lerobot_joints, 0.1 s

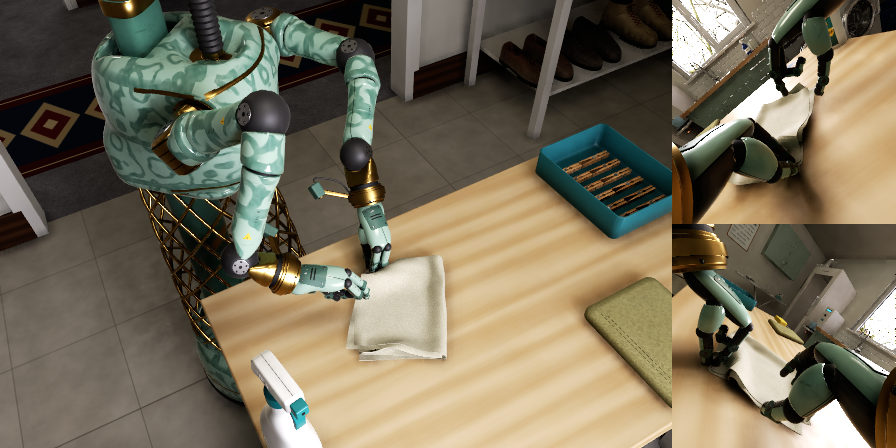R joints 128 7 -47 125 -61 80 43, 390 -291 831, 32 27 -91, 94 6 35, 25, tips 12 13 104, 13 65 106, 5 37 62. L joints 97 -15 70 68 -105 -37 58, 400 -195 793, -5 -16 -99, -73 68 -7, 0, tips 13 -32 105, 14 -43 105, 5 -38 53. Torso joints 564. Camera 591 -831 1626, -25 63 -73, 95 31 -6
{"right_j1.pos": 128.1, "right_j2.pos": 7.2, "right_j3.pos": -47.2, "right_j4.pos": 125.1, "right_j5.pos": -61.0, "right_j6.pos": 80.4, "right_j7.pos": 42.9, "right_grip.pos": 31, "right_thumb_x.pos": 12.4, "right_thumb_y.pos": 13.3, "right_thumb_z.pos": 104.5, "right_index_x.pos": 12.9, "right_index_y.pos": 65.4, "right_index_z.pos": 105.6, "right_middle_x.pos": 4.7, "right_middle_y.pos": 36.9, "right_middle_z.pos": 62.4, "left_j1.pos": 96.6, "left_j2.pos": -15.3, "left_j3.pos": 69.5, "left_j4.pos": 68.0, "left_j5.pos": -104.9, "left_j6.pos": -37.2, "left_j7.pos": 57.8, "left_grip.pos": 0, "left_thumb_x.pos": 12.6, "left_thumb_y.pos": -32.1, "left_thumb_z.pos": 105.1, "left_index_x.pos": 14.0, "left_index_y.pos": -42.8, "left_index_z.pos": 105.3, "left_middle_x.pos": 5.2, "left_middle_y.pos": -37.8, "left_middle_z.pos": 53.0, "t1.pos": 564.5}

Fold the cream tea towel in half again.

{"right_j1.pos": 125.8, "right_j2.pos": 9.6, "right_j3.pos": -45.3, "right_j4.pos": 122.1, "right_j5.pos": -65.7, "right_j6.pos": 85.3, "right_j7.pos": 38.7, "right_grip.pos": 35, "right_thumb_x.pos": 13.4, "right_thumb_y.pos": 11.4, "right_thumb_z.pos": 104.5, "right_index_x.pos": 12.9, "right_index_y.pos": 67.4, "right_index_z.pos": 105.5, "right_middle_x.pos": 4.7, "right_middle_y.pos": 36.8, "right_middle_z.pos": 62.4, "left_j1.pos": 96.3, "left_j2.pos": -15.5, "left_j3.pos": 69.3, "left_j4.pos": 67.7, "left_j5.pos": -105.2, "left_j6.pos": -37.0, "left_j7.pos": 58.0, "left_grip.pos": 0, "left_thumb_x.pos": 14.8, "left_thumb_y.pos": -54.3, "left_thumb_z.pos": 95.4, "left_index_x.pos": 17.9, "left_index_y.pos": -23.1, "left_index_z.pos": 95.7, "left_middle_x.pos": 5.2, "left_middle_y.pos": -37.8, "left_middle_z.pos": 52.9, "t1.pos": 564.3}
